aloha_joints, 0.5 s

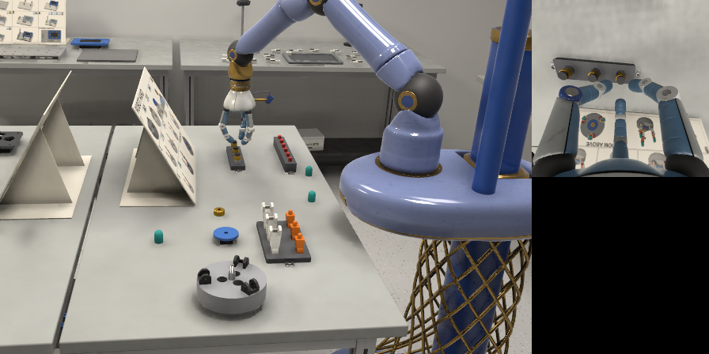R joints 47 48 0 83 -1 49 -111, 430 -396 911, -1 0 -100, 42 91 -1, 28, tips 0 -22 146, 19 11 147, -19 11 147. Torso joints 590. Base. Camera 621 1336 1526, -15 -91 -39, -99 14 4
[0.817, 0.838, 0.003, 1.450, -0.015, 0.858, -1.937, 0.20, 0.000, -0.022, 0.146, 0.019, 0.011, 0.147, -0.019, 0.011, 0.147, 0.590, 0.000, 0.000, 0.000]

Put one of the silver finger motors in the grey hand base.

[0.822, 0.858, 0.008, 1.451, -0.007, 0.832, -1.935, 0.20, 0.000, -0.022, 0.147, 0.019, 0.011, 0.147, -0.019, 0.011, 0.147, 0.590, 0.000, 0.000, 0.000]
